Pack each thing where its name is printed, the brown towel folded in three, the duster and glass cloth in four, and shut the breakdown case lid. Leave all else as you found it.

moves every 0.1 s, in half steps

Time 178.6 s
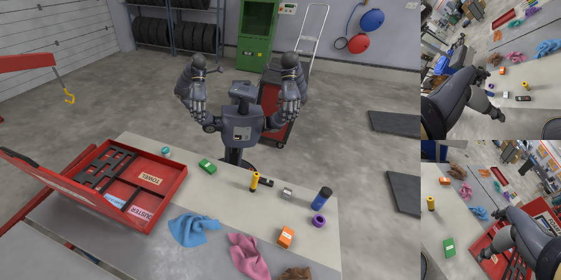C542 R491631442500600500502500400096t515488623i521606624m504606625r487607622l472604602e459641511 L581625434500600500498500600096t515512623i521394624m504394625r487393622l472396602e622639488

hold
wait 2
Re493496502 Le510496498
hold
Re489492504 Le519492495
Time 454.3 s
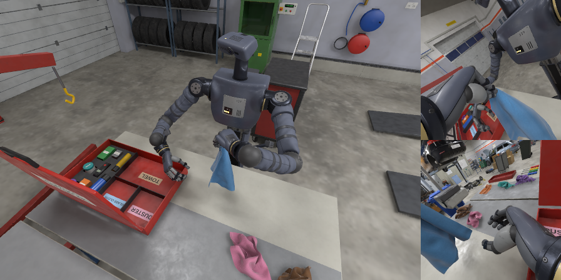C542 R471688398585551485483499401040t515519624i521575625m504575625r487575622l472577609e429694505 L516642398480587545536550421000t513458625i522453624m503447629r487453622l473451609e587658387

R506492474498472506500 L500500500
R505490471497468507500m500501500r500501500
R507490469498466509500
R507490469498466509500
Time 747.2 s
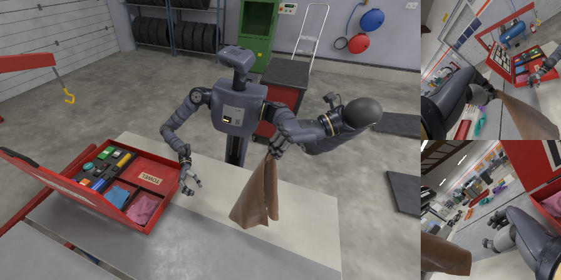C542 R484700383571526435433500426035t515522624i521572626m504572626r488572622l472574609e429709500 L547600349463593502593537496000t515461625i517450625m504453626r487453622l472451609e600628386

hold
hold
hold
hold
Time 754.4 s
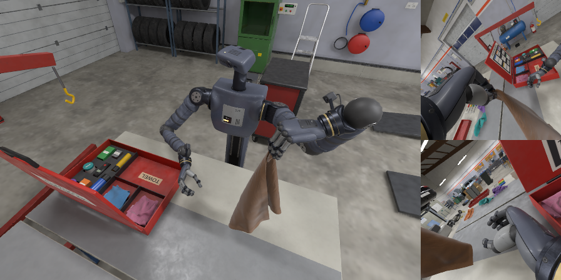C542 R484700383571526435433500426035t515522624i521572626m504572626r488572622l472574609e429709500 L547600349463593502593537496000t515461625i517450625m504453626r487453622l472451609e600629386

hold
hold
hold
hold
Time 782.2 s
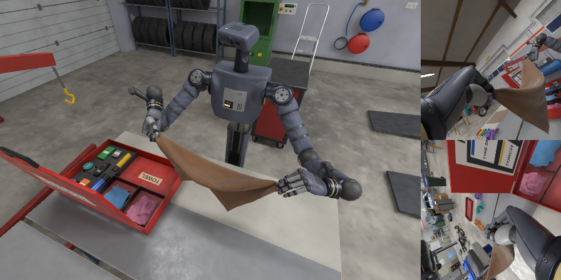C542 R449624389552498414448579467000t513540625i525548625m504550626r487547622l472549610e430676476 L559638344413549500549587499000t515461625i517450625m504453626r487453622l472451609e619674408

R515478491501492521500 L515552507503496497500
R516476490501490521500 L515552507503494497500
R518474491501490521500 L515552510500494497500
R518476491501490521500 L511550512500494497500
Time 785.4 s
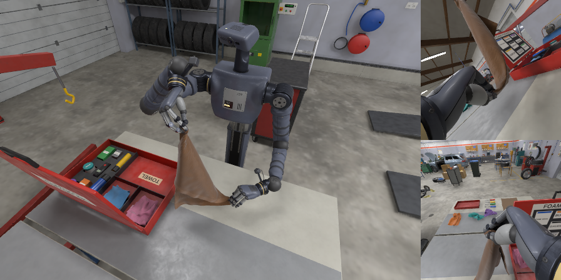C542 R480600372543576451434489426000t513541625i525548625m504551626r487547622l472549610e430626447 L526714376429565474561576523000t515461625i517450625m504453626r487453622l472451609e608704463

R518492491502492517500 L457522524500496497500e497500513
R515494494500494516500 L462522521501494498500e500500513
R511496496498494512500 L466516519501494498500e506498505
R507496498499496507500 L479512514e504500501
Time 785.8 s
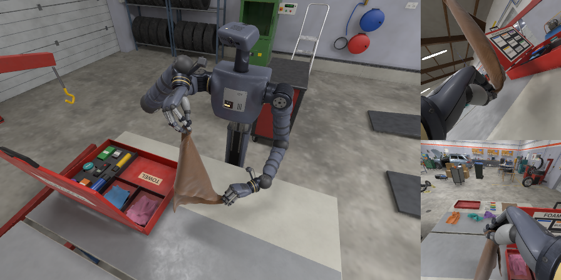C542 R482599371537580453439483422000t513541625i525548625m503551626r487547622l472549610e432622445 L518718381431566472562575525000t515461625i517450625m504453626r487453622l472451609e608704464

L488506508
L495504503
hold
hold
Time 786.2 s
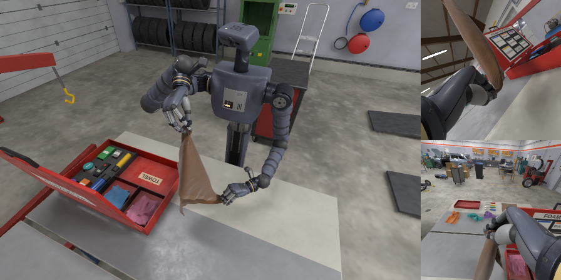C542 R483599371537581454440483422000t513541625i525548625m503551626r487547622l472549610e432622445 L517719381431566472561575525000t515461625i517450625m504453626r487453622l472451609e608704465

hold
hold
hold
hold
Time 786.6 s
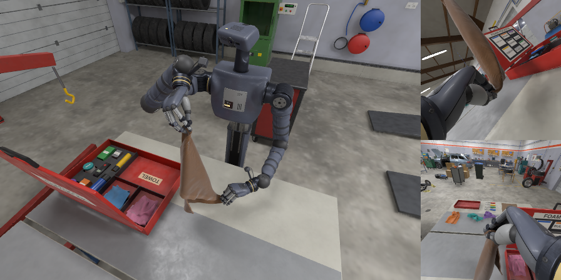C542 R483599371537581453439483422000t513541625i525548625m503551626r487547622l472549610e432622445 L517719381431566472561575525000t515461625i517450625m504453626r487453622l472451609e608704465

hold
hold
hold
hold
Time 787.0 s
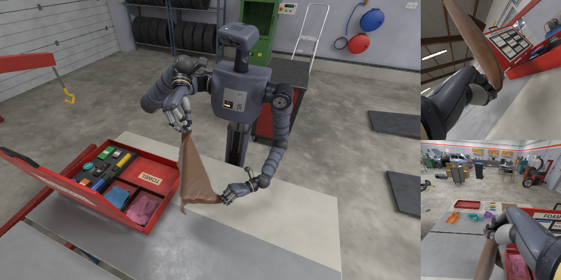C542 R483599371537581453439483422000t513541625i525548625m503551626r487547622l472549610e432622445 L517719381431566472561575525000t515461625i517450625m504453626r487453622l472451609e608704465

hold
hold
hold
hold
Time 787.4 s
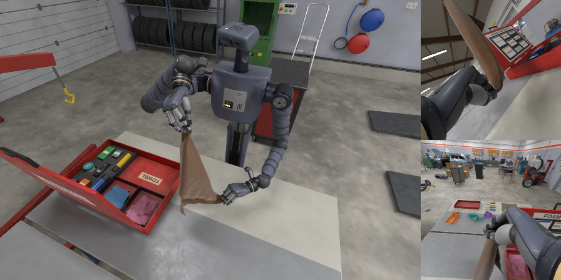C542 R483599371537581454439483422000t513541625i525548625m503551626r487547622l472549610e432622445 L517719381431566472561575525000t515461625i517450625m504453626r487453622l472451609e608704465

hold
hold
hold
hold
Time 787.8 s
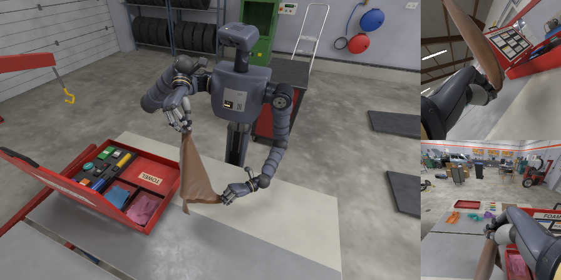C542 R483599371537581453439483422000t513541625i525548625m503551626r487547622l472549610e432622445 L517719381431566472561575525000t515461625i517450625m504453626r487453622l472451609e608704465

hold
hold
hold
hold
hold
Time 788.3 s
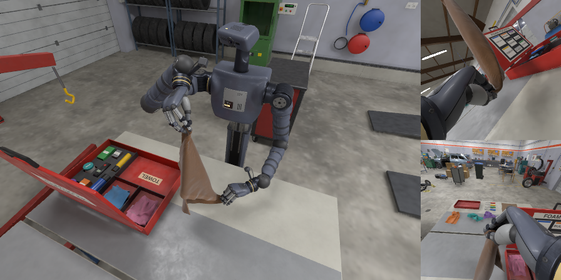C542 R483599371537581453439483422000t513541625i525548625m503551626r487547622l472549610e432622445 L517719381431566472561575525000t515461625i517450625m504453626r487453622l472451609e608704465

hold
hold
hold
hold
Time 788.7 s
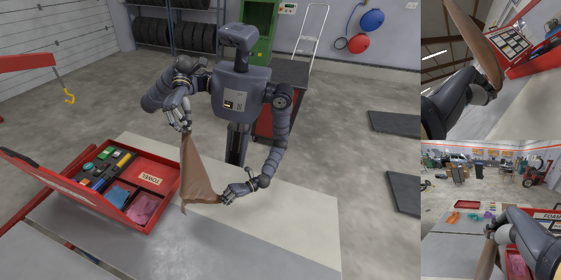C542 R483599371537581454439483422000t513541625i525548625m503551626r487547622l472549610e432622445 L517719381431566472561575525000t515461625i517450625m504453626r487453622l472451609e608704465

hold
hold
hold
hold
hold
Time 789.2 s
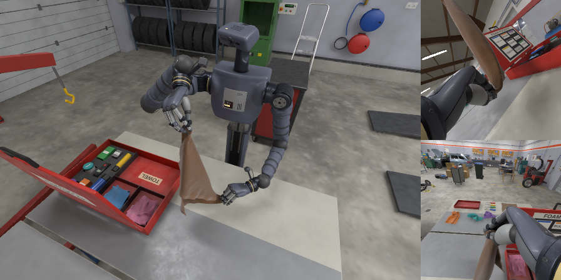C542 R483599371537581454439483422000t513541625i525548625m503551626r487547622l472549610e432622445 L517719381431566472561575525000t515461625i517450625m504453626r487453622l472451609e608704465

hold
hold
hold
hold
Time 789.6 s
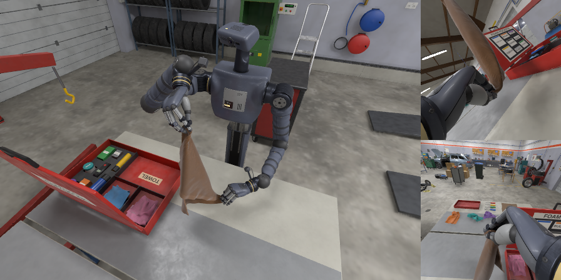C542 R483599371537581454439483422000t513541625i525548625m503551626r487547622l472549610e432622445 L517719381431566472561575525000t515461625i517450625m504453626r487453622l472451609e608704465

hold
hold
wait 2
Lt502483493i503509497m500501498r500496500l500496500
Lt501496497i504498499m500493499r500492500l499490501
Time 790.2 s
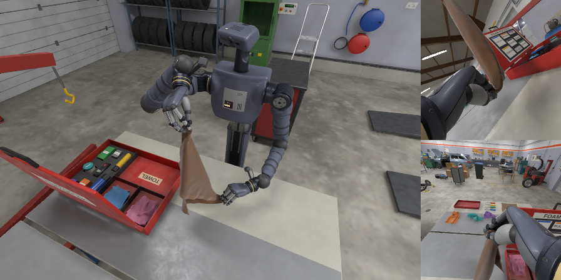C542 R483599371537581454439483422000t513541625i525548625m503551626r487547622l472549610e432622445 L517719381431566472561575525000t515461625i518450625m504452626r487452622l472451609e608704465

Lt500505499i502490501m500490499r500489500l500490500
Lt498506499i501491499m501488500r500490500l500493500
Li501492499m500493501l501495500
Lt499503501i501497500l501496500
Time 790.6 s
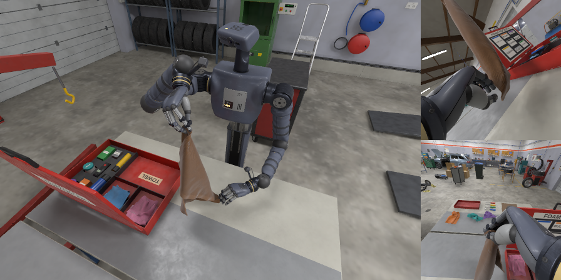C542 R483599371537581454439483422000t513541625i525548625m503551626r487547622l472549610e432622445 L517719381431566472561575525009t515465624i521441625m504441625r487441622l472441609e608704465

Lt500500501i500500501
Lt500506500i500495500m500494500r500494500l500493500
Lt500507500i500494500m500493500r500493500l500492500
Lt500506500l500494500
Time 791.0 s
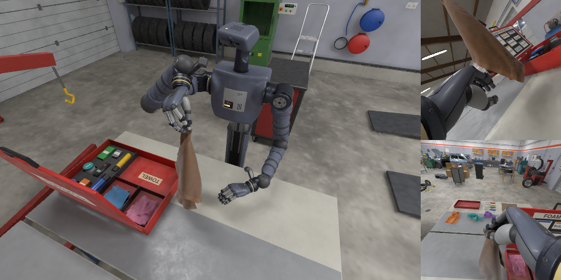C542 R483599371537581454439483422000t513541625i525548625m503551626r487547622l472549610e432622445 L517719381431566472561575525018t515470624i521437625m504437625r487436622l473434609e608704465

hold
hold
hold
Lt500503500i500497500m500497500r500497500l500497500
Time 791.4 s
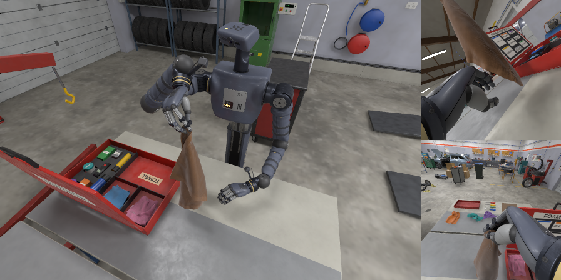C542 R483599371537581454439483422000t513541625i525548625m503551626r487547622l472549610e432622445 L517719381431566472561575525026t515474624i521433626m504433625r487432622l473430609e608704465

L507494503
L518490507t500503500i500497500m500497500r500497500l500497500
L525488507
L528486507t500502500i500498500m500498500r500498500l500498500
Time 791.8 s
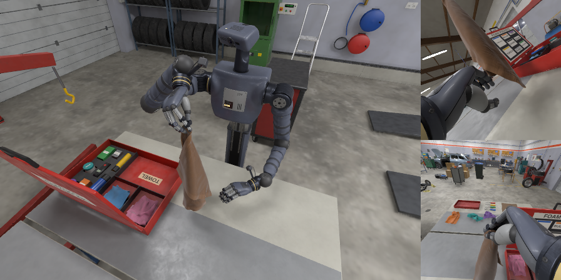C542 R482599371537581454439483422000t513541625i525548625m503551626r487547622l472549610e432622445 L520718382431567472562575525032t515477624i521430626m504430625r487429622l473427609e610703466

L528484507
L525484507t500502500m500498500r500498500l500498500
R500500500 L525484507
L527484509t501502500i500499500
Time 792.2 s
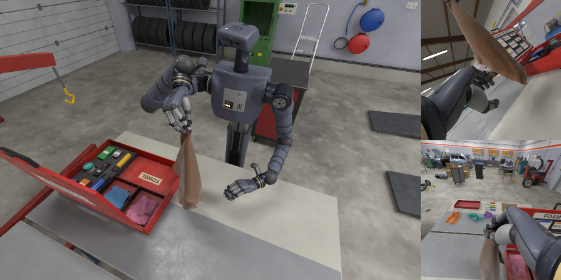C542 R483599371537581454439483422000t513541625i525548625m503551626r487547622l472549610e432622445 L526714383431566472561575525035t514478624i521428626m504427626r487427622l473425609e615702468

L525488507l500499500
L519490505
L510494503
hold
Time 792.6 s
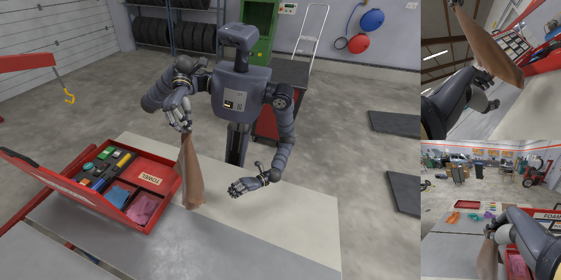C542 R483599371537581453439483422000t513541625i525548625m503551626r487547622l472549610e432622445 L530712385431567472562575525037t515480624i521427626m504427626r487427622l472424609e618701470

hold
hold
hold
hold
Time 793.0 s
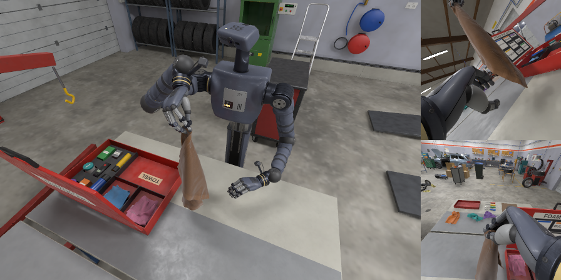C542 R483599371537581454439483422000t513541625i525548625m503551626r487547622l472549610e432622445 L530712385431567472562575525038t515480624i521427626m504427626r487427622l472424609e618701470

hold
hold
hold
hold
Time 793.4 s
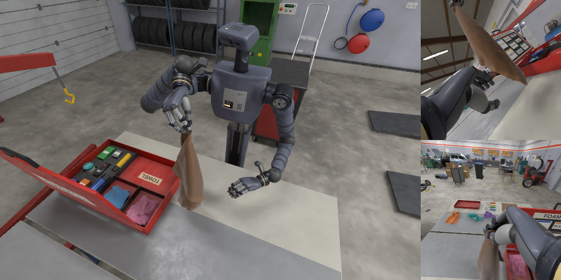C542 R483599371537581454439483422000t513541625i525548625m503551626r487547622l472549610e432622445 L530712385431566472561575525038t515480624i521427626m504427626r487427622l472424609e618701470

hold
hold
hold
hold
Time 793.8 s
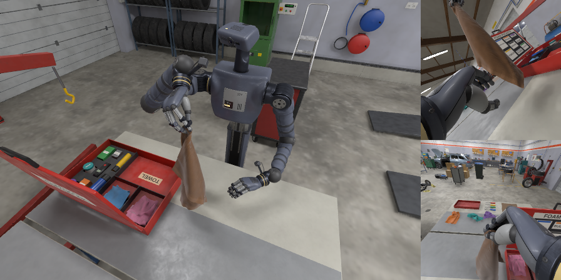C542 R483599371537581454439483422000t513541625i525548625m503551626r487547622l472549610e432622445 L530712385431566472561575525038t515480624i521427626m504427626r487427622l472424609e618701470

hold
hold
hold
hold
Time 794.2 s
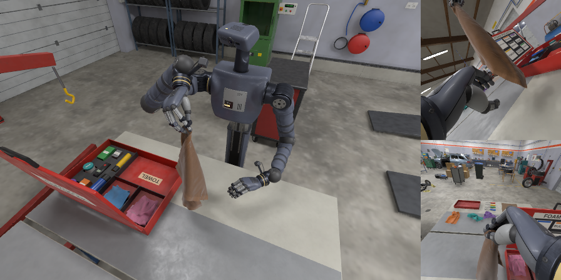C542 R483599371537581454439483422000t513541625i525548625m503551626r487547622l472549610e432622445 L530712385431566472561575525038t515480624i521427626m504427626r487427622l472424609e618701470

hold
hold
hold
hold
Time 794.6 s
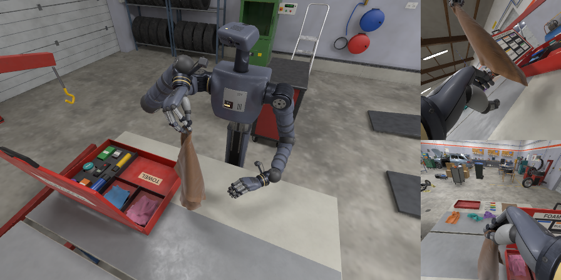C542 R483599371537581454439483422000t513541625i525548625m503551626r487547622l472549610e432622445 L530712385431566472561575525038t515480624i521427626m504427626r487427622l472424609e618701470

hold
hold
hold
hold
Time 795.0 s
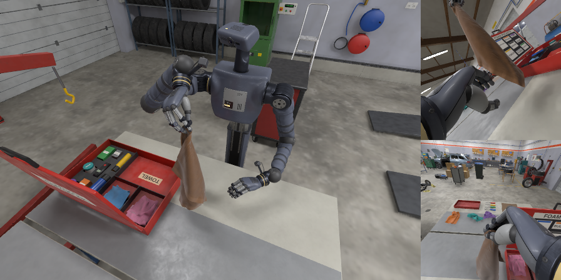C542 R483599371537581454439483422000t513541625i525548625m503551626r487547622l472549610e432622445 L530712385431566472561575525038t515480624i521427626m504427626r487427622l472424609e618701470

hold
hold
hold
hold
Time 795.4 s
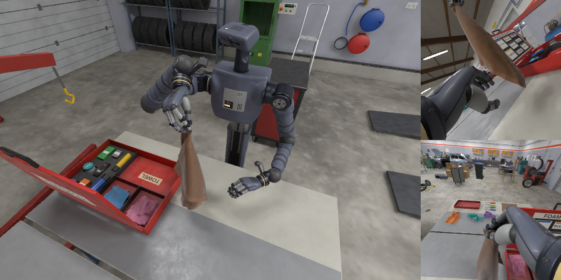C542 R483599371537581454439483422000t513541625i525548625m503551626r487547622l472549610e432622445 L530712385431566472561575525038t515480624i521427626m504427626r487427622l472424609e618701470

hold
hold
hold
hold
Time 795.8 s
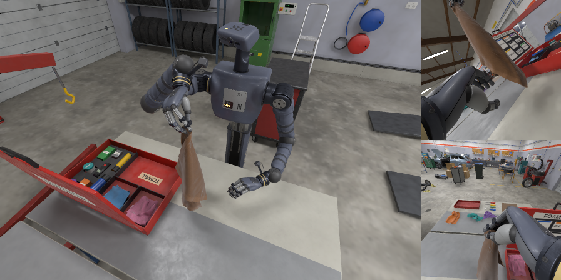C542 R483599371537581454439483422000t513541625i525548625m503551626r487547622l472549610e432622445 L530712385431566472561575525038t515480624i521427626m504427626r487427622l472424609e618701470

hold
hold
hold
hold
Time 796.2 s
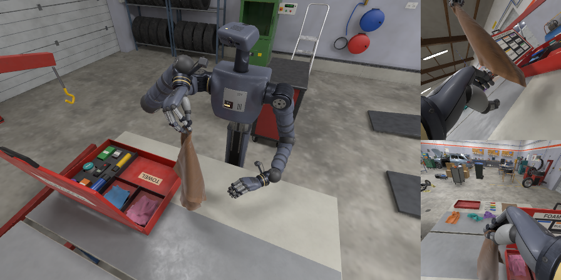C542 R483599371537581454439483422000t513541625i525548625m503551626r487547622l472549610e432622445 L530712385431566472561575525038t515480624i521427626m504427626r487427622l472424609e618701470

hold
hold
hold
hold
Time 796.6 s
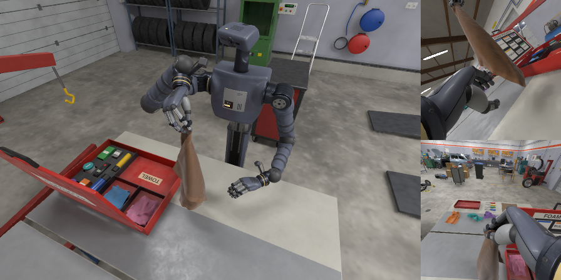C542 R483599371537581454439483422000t513541625i525548625m503551626r487547622l472549610e432622445 L530712385431566472561575525038t515480624i521427626m504427626r487427622l472424609e618701470

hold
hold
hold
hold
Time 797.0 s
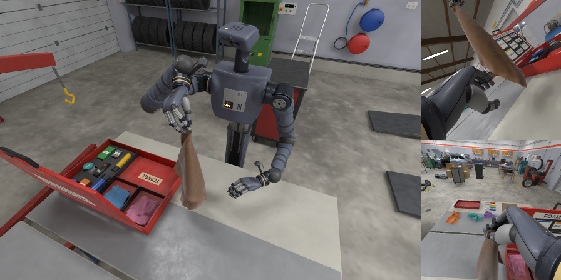C542 R483599371537581454439483422000t513541625i525548625m503551626r487547622l472549610e432622445 L530712385431566472561575525038t515480624i521427626m504427626r487427622l472424609e618701470

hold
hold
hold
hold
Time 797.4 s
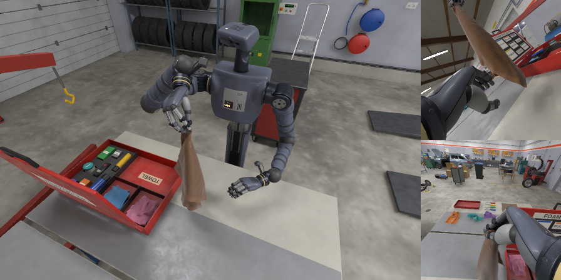C542 R483599371537581454439483422000t513541625i525548625m503551626r487547622l472549610e432622445 L530712385431566472561575525038t515480624i521427626m504427626r487427622l472424609e618701470

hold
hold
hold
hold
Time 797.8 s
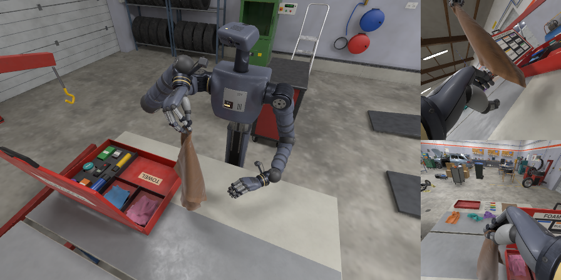C542 R483599371537581454439483422000t513541625i525548625m503551626r487547622l472549610e432622445 L530712385431566472561575525038t515480624i521427626m504427626r487427622l472424609e618701470

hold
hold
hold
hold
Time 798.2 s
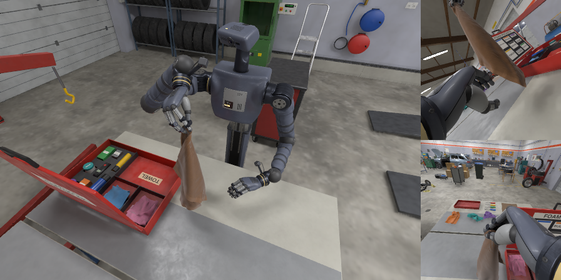C542 R483599371537581454439483422000t513541625i525548625m503551626r487547622l472549610e432622445 L530712385431566472561575525038t515480624i521427626m504427626r487427622l472424609e618701470

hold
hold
R500500500502498501500
R502500501502496501500 L501498498
R500498503500492500500 L503498500503500500500
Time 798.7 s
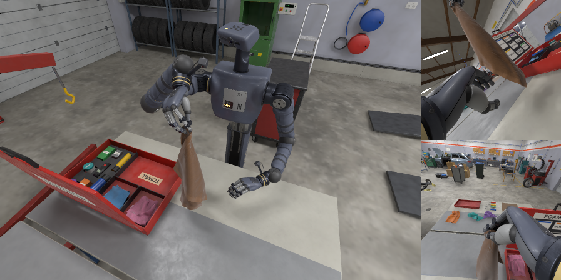C542 R483599371537581454440483422000t513541625i525548625m503551626r487547622l472549610e432622445 L530711385431566472561575525038t515480624i521427626m504427626r487427622l472424609e618701470

R499498504500484500500 L504496498504498501500
R498500506500476500500 L507494498507498503500
R495500509498470499500 L509492495509498505500
R495498509498466499500 L511492493512498504500
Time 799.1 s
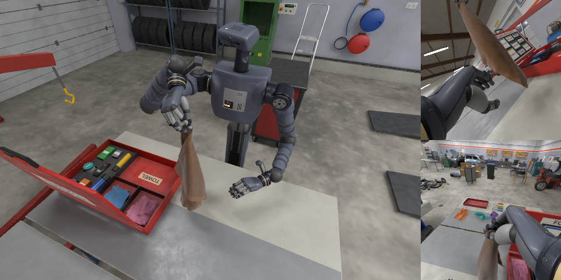C542 R483599372544581461454483413000t513541625i525548625m503551626r487547622l472549610e430625447 L532710384430566475560574530038t515480624i521427626m504427626r487427622l472424609e620700469

R498498509500464500500 L513490493516498505500
R499498507500464500500 L516488493518498507500
R499500507500466500500 L518488491517498508500
R499500507500466500500 L518488491517498508500
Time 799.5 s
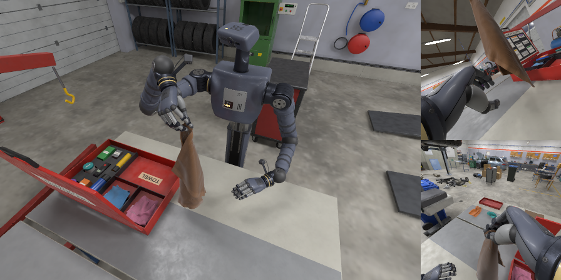C542 R483599374552581472476483404000t513541625i525548625m503551626r487547622l472549610e429628449 L535708383427566481556573539038t515480624i521427626m504427626r487427622l472424609e622699468

R498498509500464500500 L518488491518498507500
R500500510500464500500 L516486490518498507500
R501500508500466500500 L516486490518496507500
R501500506500466500500 L518488491519496508500
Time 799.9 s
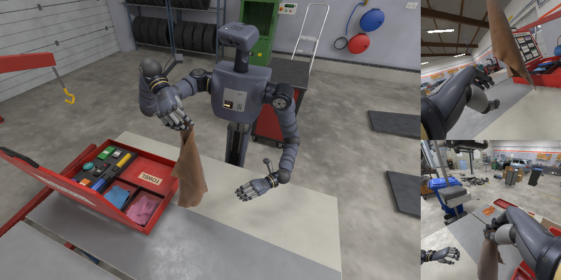C542 R483599377558581489505483402000t513541625i525548625m503551626r487547622l472549610e429629448 L538705380424564489551570551038t515480624i521427626m504427626r487427622l472424609e625698466

R499500507500468500500 L518488491519498508500
R501500508500470500500 L518488491518498507500
R501498506500474500500 L518488491518496507500
R502498504500480500500 L516488493518496507500
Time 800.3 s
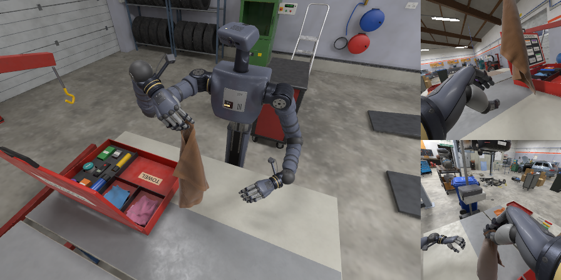C542 R483599379559581502527482405000t513541625i525548625m503551626r487547622l472549610e432628446 L542702379420561496546564562038t515480624i521427626m504427626r487427622l472424609e627697464

R501500506500482500500 L516488493518498507500
R501500506500482500500 L518486491518498509500
R501498506500482500500 L516486490518498509500
R502498504500484500500 L513488493518498507500
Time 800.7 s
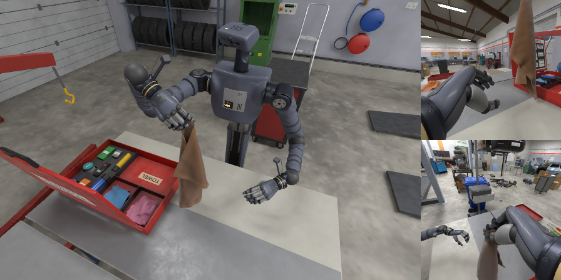C542 R483599380558581510540483410000t513541625i525548625m503551626r487547622l472549610e433627444 L546699377417555503541558571038t515480624i521427626m504427626r487427622l472424609e630695462

R502498504500484500500 L511488493518496507500
R501500506502482501500 L511486493518496507500
R501500506500482500500 L509486495518498507500
R502500504500484500500 L508486493518498507500
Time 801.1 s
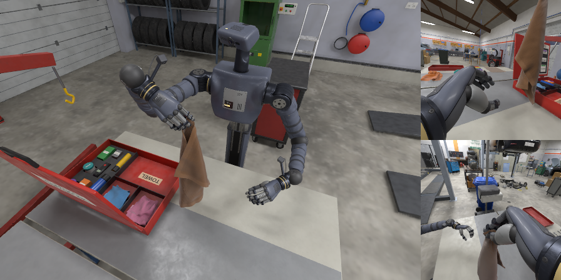C542 R483599381556581517550483415000t513541625i525548625m503551627r487547622l472549610e436626442 L548697376414551507537550578038t515480624i521427626m504427626r487427622l472424609e632694461

R502500504500484500500 L506486492519498508500
R501500506500482500500 L503486493518496509500
R501498506500482500500 L502486494517496508500
R502498504502484501500 L504484495518498507500
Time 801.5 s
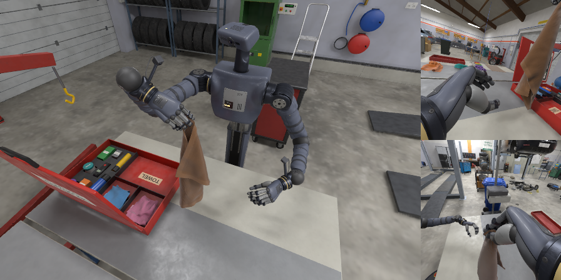C542 R483599383553581525562483423000t513541625i525548625m503551627r487547622l472549610e438624441 L549693374411544513532540586038t515480624i521427626m504427626r487427622l472424609e634693459

R502500504502484501500e507484495 L504486495518498507500e508494493
R502500504500482500500 L504486495518498507500e512490492
R501498506500482500500e504482498 L504486495518498507500e516488490
R501500506500484500500 L504486495519496508500
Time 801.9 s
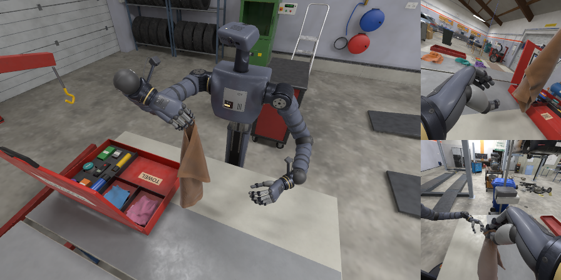C542 R484599384550581532571483432000t513541625i525548625m503552627r487547622l472549610e440620439 L550690373409537517529529591038t515480624i521427626m504427626r487427622l472424609e637690457

R501500506500484500500e503480500 L502486494519496508500
R503500505500482500500 L504486495518498507500
R502498504500482500500 L504486495518498507500
R502498504500484500500e511480496 L504488495518498507500
